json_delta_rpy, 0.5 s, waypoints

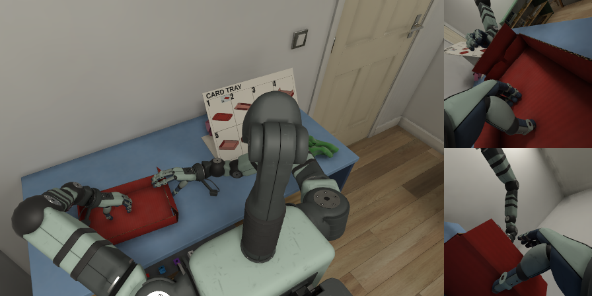R 482 68 91, 9 84 -53, 5 53 85, 81, tips 12 -10 103, 18 89 104, 3 90 106, -10 90 103. L 518 233 14, 1 -2 -100, -4 100 -2, 48, tips 12 -9 104, 17 -69 105, 3 -70 105, -11 -70 102. Base. Camera -152 192 911, 62 -34 -71, -48 -88 0

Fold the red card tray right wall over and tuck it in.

{"right": {"position": {"x": 1.5, "y": -6.2, "z": -2.8}, "rotation": {"roll": 5.4, "pitch": -0.4, "yaw": 0.0}, "grip": 0.93, "thumb": {"thumb_x": 0.2, "thumb_y": 7.8, "thumb_z": 1.8}, "index": {"index_x": 0.0, "index_y": -4.4, "index_z": 1.1}, "middle": {"middle_x": 0.0, "middle_y": -2.4, "middle_z": 0.0}, "ring": {"ring_x": 0.0, "ring_y": -7.0, "ring_z": 0.0}}, "left": {"position": {"x": -0.8, "y": -0.1, "z": -8.8}, "rotation": {"roll": -1.1, "pitch": 0.3, "yaw": -0.1}, "grip": 0.41, "thumb": {"thumb_x": -2.7, "thumb_y": -4.5, "thumb_z": 0.1}, "index": {"index_x": 0.0, "index_y": 0.4, "index_z": 0.1}, "middle": {"middle_x": 0.0, "middle_y": -0.2, "middle_z": 0.0}, "ring": {"ring_x": 0.1, "ring_y": 0.0, "ring_z": 0.0}}}
